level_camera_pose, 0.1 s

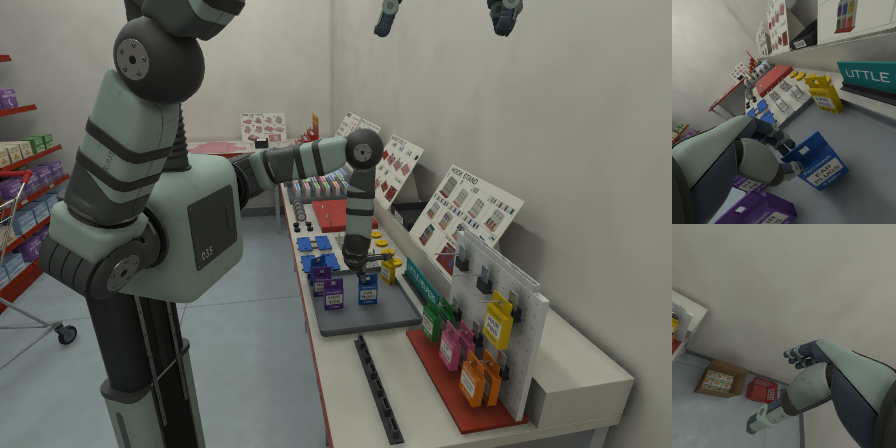R 90 -32 374, 0 100 0, 96 0 -28, 81, tips 13 -10 103, 18 89 104, 3 89 105, -11 90 102. L 77 604 1052, 19 97 17, 17 14 -98, 18, tips 12 -24 105, 20 -54 105, 5 -55 105, -8 -34 55. Base. Camera 1523, 0 38 93, 100 0 0
R522492343500600500596500472081t500500500i500500500m500500500r500500500 L519651513519597517517514402018t500500500i500500500m500500500r500500500 B500500500

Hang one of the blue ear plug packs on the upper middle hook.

R522492344500600500596500472081 L519651513519597517517514402011t500496500i500503500m500504500
